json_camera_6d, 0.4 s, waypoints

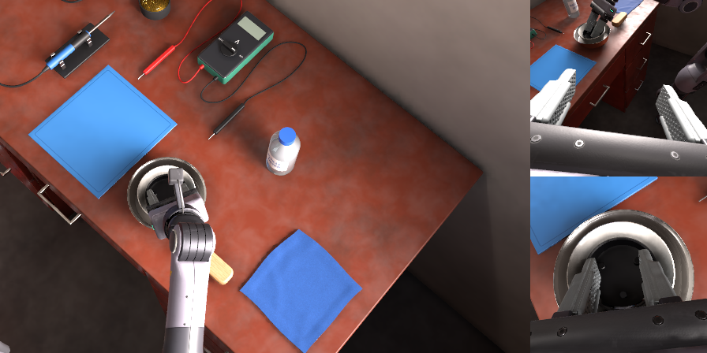R -187 31 1249, -33 -36 87, 91 -36 20, 46. L -602 -7 1004, 84 30 45, -27 95 -13, 94. Camera 1238, 7 -34 -94
{"right": {"position": [-0.187, 0.031, 1.249], "rotation": [-0.241, -0.860, -0.449, 0.912, -0.359, 0.200], "gripper": 0.046}, "left": {"position": [-0.602, -0.007, 1.004], "rotation": [0.468, 0.006, -0.884, -0.265, 0.955, -0.134], "gripper": 0.094}}

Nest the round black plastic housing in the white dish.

{"right": {"position": [-0.166, 0.038, 1.166], "rotation": [-0.243, -0.859, -0.451, 0.910, -0.362, 0.200], "gripper": 0.046}, "left": {"position": [-0.602, -0.007, 1.004], "rotation": [0.468, 0.006, -0.884, -0.265, 0.955, -0.134], "gripper": 0.094}}
